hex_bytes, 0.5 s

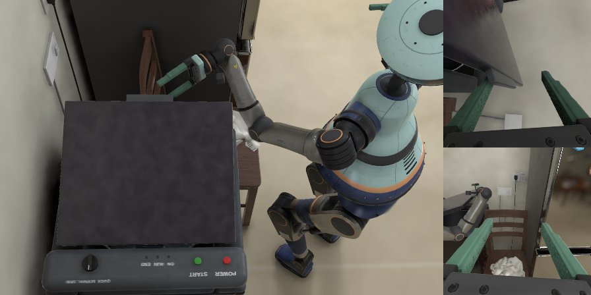R 543 1002 1193, -99 14 2, 2 5 100, 80. L -94 1124 881, -78 18 -60, -15 -98 -11, 80. Camera 2263, 6 85 52, 100 -7 0

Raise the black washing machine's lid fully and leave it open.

800800800800800800000A31D9887C72995D7AB017
